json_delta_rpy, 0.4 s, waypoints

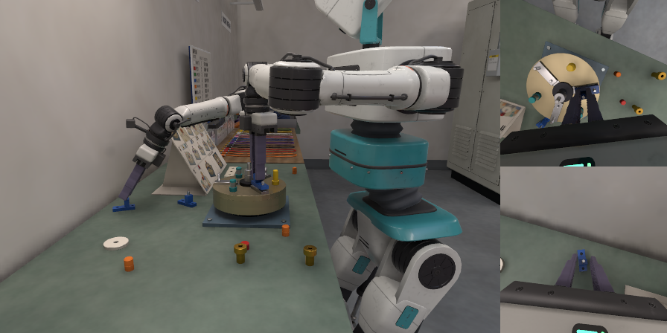R 746 -128 872, 54 -4 -84, -8 -100 0, 32. L 369 9 948, 0 1 -100, -29 96 1, 13. Base. Camera 509 881 1192, -13 -96 -24, -99 14 -1

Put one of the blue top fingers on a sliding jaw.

{"right": {"position": {"x": 0.1, "y": -0.1, "z": 0.3}}, "left": {"position": {"x": 0.2, "y": 0.0, "z": -3.8}, "grip": 0.00}}
